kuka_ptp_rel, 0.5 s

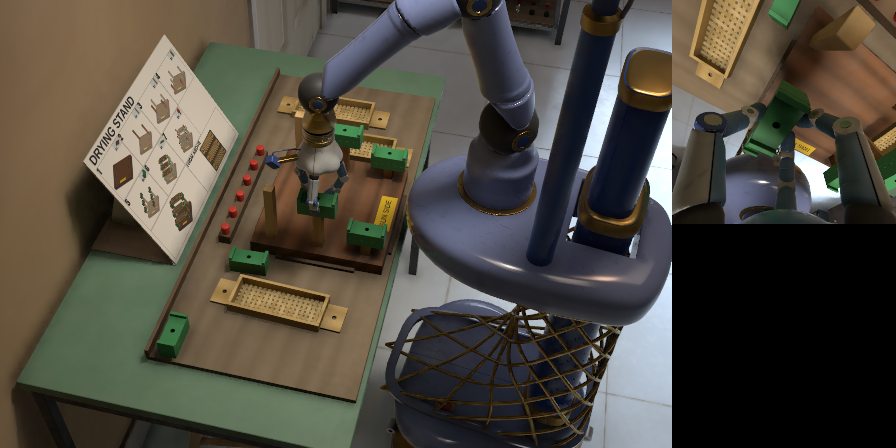R joints -44 13 -18 123 11 44 100, 377 187 172, -1 6 -100, 15 -99 -6, 31, tips 0 -31 147, 14 14 143, -14 14 143. Torso joints 528. Base. Camera -87 1312 1420, 24 -63 -74, -93 -36 0

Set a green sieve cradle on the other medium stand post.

PTP_REL {A1 0.24, A2 0.08, A3 -0.48, A4 0.01, A5 -0.10, A6 0.05, A7 0.66}
GRIP(16.0)
